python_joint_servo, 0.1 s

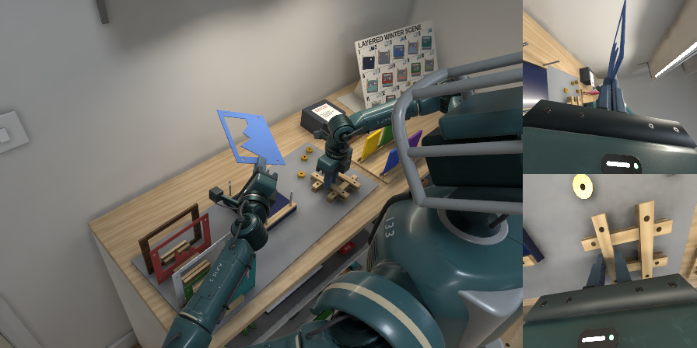R joints 95 59 -114 110 -94 71 -127, 420 -275 843, 0 0 -100, -3 -100 0, 17. L joints 58 46 -70 126 1 -23 -49, 471 -8 1066, 60 -80 0, -35 -26 90, 1. Torso joints 367. Base. Camera 9 515 1694, 48 -55 -69, -73 -68 3
right.servo_j([1.665, 1.021, -1.987, 1.917, -1.638, 1.238, -2.215])
right.gripper.move(0.017)
left.servo_j([1.010, 0.804, -1.227, 2.195, 0.024, -0.398, -0.860])
left.gripper.move(0.001)
torso.move(0.367)
base.move(0.000, 0.000, 0.000)

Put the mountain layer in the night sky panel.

right.gripper.move(0.012)
left.servo_j([0.971, 0.748, -1.204, 2.200, -0.008, -0.477, -0.841])
left.gripper.move(0.000)
